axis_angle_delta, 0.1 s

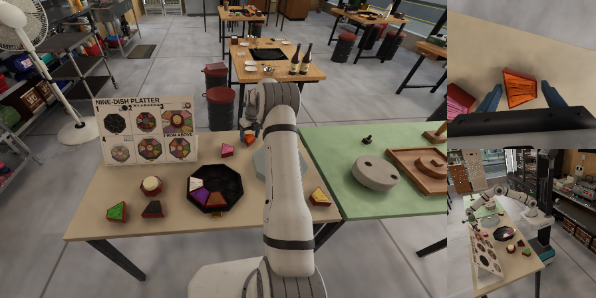R 724 -98 829, 0 0 -100, 26 -97 -1, 74. Base. Camera 4 139 1486, 70 -10 -70, -14 -99 0

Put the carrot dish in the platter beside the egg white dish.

position: -0.1 0.0 0.1; gripper: 4.8
base: 0.0 0.0 0.0
